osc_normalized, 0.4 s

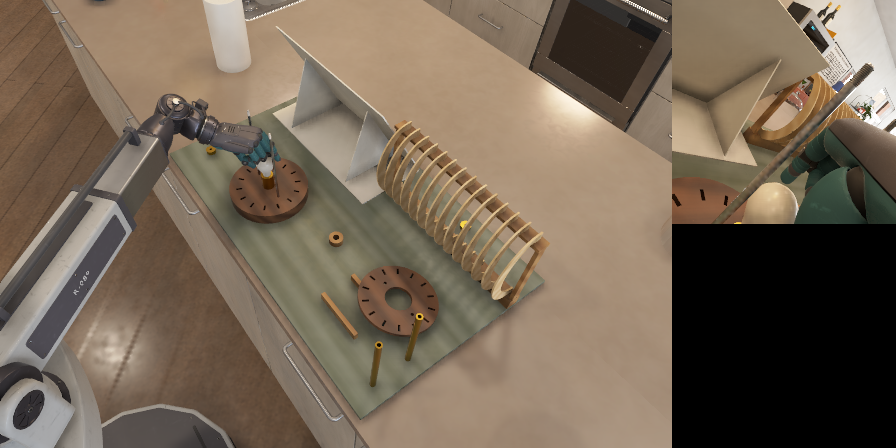R 680 281 1050, 31 -27 -91, 70 -59 41, 29, tips 15 15 121, 15 80 123, 6 37 86, -9 31 78, -18 32 70. Base. Camera 335 -505 1918, 35 49 -80, 82 -58 0

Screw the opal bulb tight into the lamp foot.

[-0.002, 0.008, -0.001, 0.005, -0.007, 0.224, 0.35, 0.000, 0.000, 0.000, 0.000, 0.000, 0.000, 0.000, 0.000, 0.000, 0.000, 0.000, 0.000, 0.000, 0.000, 0.000, 0.000, 0.000, 0.000]
